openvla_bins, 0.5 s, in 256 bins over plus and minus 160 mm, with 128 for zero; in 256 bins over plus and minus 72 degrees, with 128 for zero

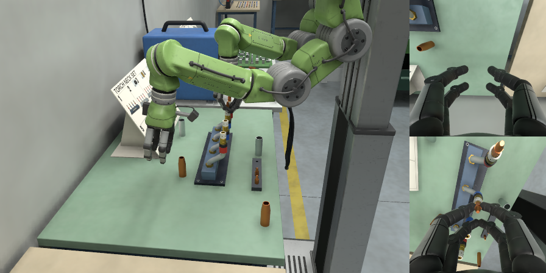R 84 -102 1228, 3 89 45, 98 -11 16, 6, tips 18 -10 146, 18 11 146, -18 7 146, -18 -3 146. L -122 42 927, -14 87 47, -14 45 -88, 34, tips 18 25 147, 18 -25 146, -18 -25 146, -18 25 146. Base. Camera 652, -3 -89 -45

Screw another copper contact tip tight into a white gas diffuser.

121 127 128 129 173 151 0 128 128 128 128 128 128 128 128 128 128 128 128 128 128 128 128 128 128 69 128 128 128 128 128 128 128 128 128 128 128 128 128 128 128
